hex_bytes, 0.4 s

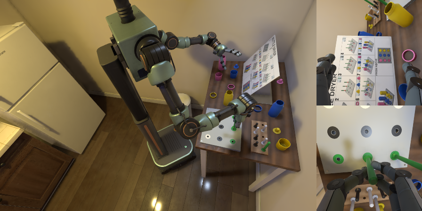R 279 887 488, 0 99 11, 32 -10 94, 0, tips 0 -8 145, 12 11 147, -12 -1 143. L 353 778 919, 49 44 -76, -46 86 20, 126, tips 0 75 145, 12 -74 147, -12 -74 147. Base. Camera 994, -18 77 61, 97 23 0

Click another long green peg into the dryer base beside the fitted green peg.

7F47EE8577E48147FFFFF800800800800800800800800800800800800800800800000800800800800800800800800800800800800
